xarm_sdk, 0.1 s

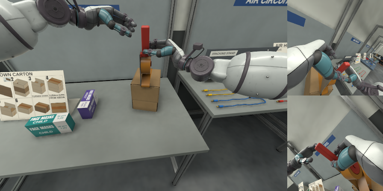R 781 -18 417, 14 99 -7, 95 -11 29, 16, tips 23 40 153, 30 77 154, 6 75 153. L 780 58 500, -4 -89 -46, -97 15 -20, 61, tips 21 -17 153, 30 -99 155, 6 -99 154. Base. Head 0 38. Camera 239 0 568, 79 0 -62, 0 -100 0
right.set_servo_cartesian([780.6, -18.0, 416.8, 104.4, -72.7, 158.1])
right.set_gripper_position(111)
right.move_thumb(23.2, 40.3, 153.1)
right.move_index(29.8, 77.2, 154.0)
right.move_middle(5.8, 75.3, 153.1)
left.set_servo_cartesian([779.5, 57.8, 499.5, -156.6, -60.2, -119.2])
left.set_gripper_position(438)
left.move_thumb(21.3, -17.1, 153.3)
left.move_index(29.9, -98.6, 154.6)
left.move_middle(6.0, -99.0, 154.4)
base.move(0.0, 0.0, 0.0)
head.move(-0.1, 38.0)

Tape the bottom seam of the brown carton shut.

right.set_servo_cartesian([780.7, -18.3, 417.6, 103.9, -72.3, 158.5])
right.set_gripper_position(3)
right.move_thumb(20.0, 67.7, 142.9)
right.move_index(29.7, 59.0, 147.2)
right.move_middle(6.2, 68.1, 150.1)
left.set_servo_cartesian([771.5, 52.5, 513.3, -153.0, -62.1, -122.8])
left.set_gripper_position(440)
left.move_thumb(21.4, -16.7, 153.2)
left.move_index(29.9, -98.5, 154.6)
left.move_middle(6.0, -98.8, 154.4)
head.move(0.0, 38.0)
